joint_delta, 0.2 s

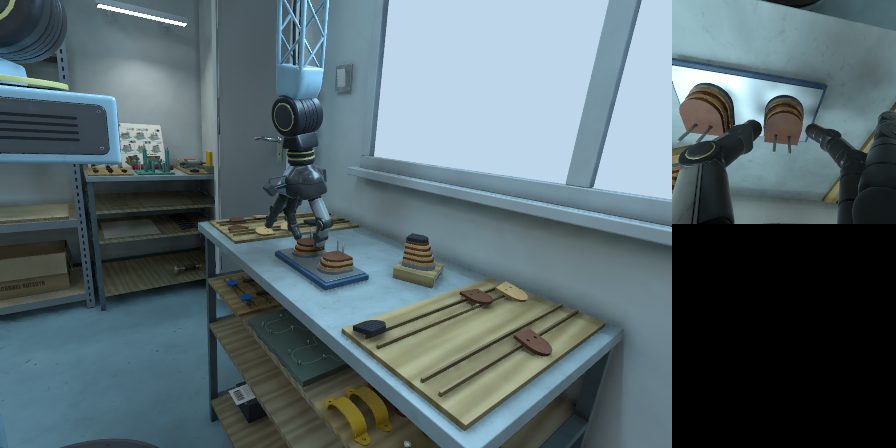R joints 10 42 18 133 -105 11 10, 557 57 62, 16 3 -99, -13 99 1, 59, tips 0 -42 176, 30 121 160, 0 40 178, -30 121 159. Torso joints 554. Base. Camera 134 -631 307, 57 78 -25, 81 -58 7

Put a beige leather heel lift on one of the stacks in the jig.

R500500500500500500500501t500500500i500504497m500501500r500503498
